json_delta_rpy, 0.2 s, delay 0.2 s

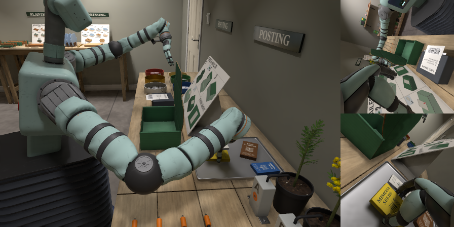R 544 -370 852, 0 0 -100, 46 89 0, 48, tips 13 8 105, 17 69 105, 3 69 105. L 629 175 1062, 35 -19 -92, 47 88 0, 81, tips 13 10 103, 18 -89 104, 4 -89 105. Base. Camera 113 -863 1318, 40 81 -44, 90 -44 1

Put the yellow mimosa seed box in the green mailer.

{"right": {"position": {"x": -0.1, "y": 0.3, "z": 2.2}, "grip": 0.42}}
